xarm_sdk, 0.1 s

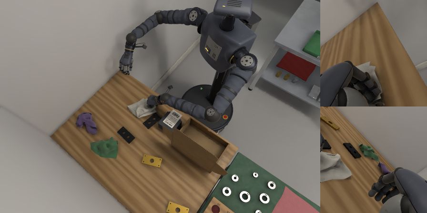R 588 -280 164, 20 17 -96, 74 62 26, 31, tips 15 24 125, 21 70 125, 4 70 125, -12 70 121, -27 72 109. L 541 -32 16, 0 0 -100, -50 87 0, 10, tips 15 -33 124, 21 -58 125, 4 -58 125, -13 -56 122, -28 -59 109. Base. Camera 817 621 1386, -20 -40 -89, -85 52 -5
right.set_servo_cartesian([588.2, -279.5, 164.0, 164.7, 0.0, 129.9])
right.set_gripper_position(271)
right.move_thumb(15.2, 24.0, 124.5)
right.move_index(20.9, 69.6, 125.4)
right.move_middle(3.9, 69.7, 124.9)
right.move_ring(-12.4, 70.1, 121.4)
right.move_little(-27.2, 72.0, 109.3)
left.set_servo_cartesian([541.0, -32.3, 15.6, -179.8, 0.0, -150.1])
left.set_gripper_position(91)
left.move_thumb(15.4, -32.8, 124.2)
left.move_index(20.9, -58.0, 125.4)
left.move_middle(4.1, -58.2, 124.8)
left.move_ring(-12.6, -55.7, 122.1)
left.move_little(-27.6, -58.7, 109.4)
base.move(0.0, 0.0, 0.0)

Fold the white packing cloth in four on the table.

right.set_servo_cartesian([588.6, -279.4, 163.8, 164.8, 0.0, 129.9])
right.set_gripper_position(270)
right.move_thumb(15.1, 23.4, 124.3)
right.move_index(20.7, 69.7, 125.2)
right.move_middle(3.9, 69.8, 124.8)
right.move_little(-27.1, 72.2, 109.3)
left.set_servo_cartesian([540.6, -31.0, 12.4, -180.2, -0.1, -150.1])
left.set_gripper_position(25)
left.move_thumb(15.4, -36.7, 124.2)
left.move_index(20.9, -53.0, 125.4)
left.move_middle(4.1, -54.2, 124.8)
left.move_ring(-12.6, -49.7, 121.1)
left.move_little(-27.6, -52.7, 109.4)
